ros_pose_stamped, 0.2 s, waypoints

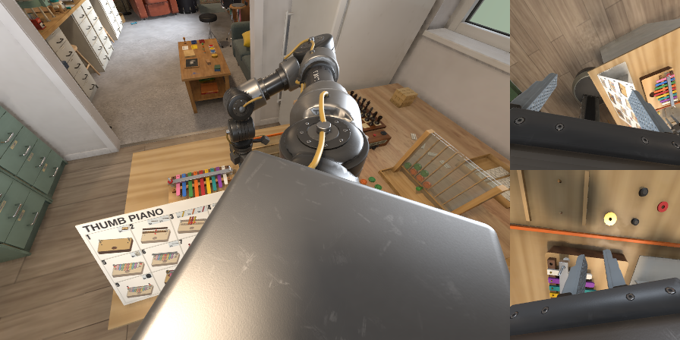R 308 -480 901, 0 -1 -100, -86 51 0, 26. L 624 107 1280, 0 0 -100, 0 -100 0, 110. Head -66 52. Camera 80 -70 1500, 25 -56 -79, -91 -41 0
right_pose: {position: {x: 0.3083, y: -0.4799, z: 0.9007}, orientation: {x: 0.496, y: -0.869, z: 0.002, w: 0.001}}
right_gripper: {position: 0.0260}
left_pose: {position: {x: 0.6238, y: 0.1074, z: 1.2797}, orientation: {x: -1.000, y: 0.000, z: 0.000, w: 0.000}}
left_gripper: {position: 0.1100}
head: {pan: -1.153, tilt: 0.906}

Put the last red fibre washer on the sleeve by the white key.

right_pose: {position: {x: 0.2647, y: -0.4832, z: 0.8894}, orientation: {x: 0.529, y: -0.849, z: 0.002, w: 0.001}}
left_pose: {position: {x: 0.6242, y: 0.1080, z: 1.2789}, orientation: {x: -1.000, y: 0.000, z: 0.000, w: 0.000}}
head: {pan: -1.151, tilt: 0.906}
